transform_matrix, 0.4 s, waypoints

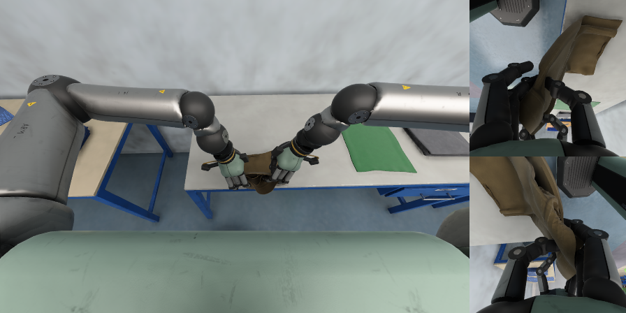R 374 -128 1067, 0 33 -94, -100 0 0, 0, tips 0 12 123, 23 25 147, 0 18 148, -23 25 146. L 362 -27 1050, 0 -34 -94, 100 1 0, 0, tips 0 1 139, 23 -31 147, 0 -16 147, -23 -25 147. Base. Head 0 58. Camera 124 -1 1567, 53 0 -85, 0 -100 0
right matrix: -0.001 -1.000 0.003 0.374 -0.944 0.002 0.330 -0.128 -0.330 -0.002 -0.944 1.067; gripper: 0.000; thumb: 0.000 0.012 0.123; index: 0.023 0.025 0.147; middle: 0.000 0.018 0.148; ring: -0.023 0.025 0.146
left matrix: -0.005 1.000 0.002 0.362 0.939 0.005 -0.343 -0.027 -0.343 0.000 -0.939 1.050; gripper: 0.000; thumb: 0.000 0.001 0.139; index: 0.023 -0.031 0.147; middle: 0.000 -0.016 0.147; ring: -0.023 -0.025 0.147
base: 0.000 0.000 0.000
head: 0.001 1.012

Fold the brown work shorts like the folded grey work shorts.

right matrix: -0.001 -1.000 0.004 0.374 -0.944 0.002 0.331 -0.129 -0.331 -0.003 -0.944 1.068; thumb: 0.000 0.015 0.123; index: 0.023 0.025 0.146; middle: 0.000 0.004 0.145; ring: -0.023 0.025 0.147
left matrix: -0.005 1.000 0.000 0.363 0.939 0.005 -0.344 -0.028 -0.344 -0.002 -0.939 1.051; thumb: 0.000 -0.009 0.133; middle: 0.000 -0.001 0.142
